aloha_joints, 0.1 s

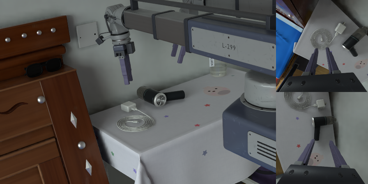R joints 1 137 137 12 -75 101, 786 -141 184, 26 19 -95, 94 -26 20, 52. L joints -3 140 163 3 -93 -137, 741 122 172, -5 -5 -100, 64 -77 0, 26. Torso joints 620. Camera -533 888 678, 79 -50 -35, -56 -82 -10
[-0.053, 0.140, 0.163, 0.048, -1.620, -2.392, 0.33, 0.023, 0.137, 0.137, 0.201, -1.314, 1.767, 0.65, 0.620]

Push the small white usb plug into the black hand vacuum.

[-0.052, 0.141, 0.163, 0.048, -1.620, -2.392, 0.33, 0.023, 0.137, 0.137, 0.203, -1.312, 1.766, 0.65, 0.592]
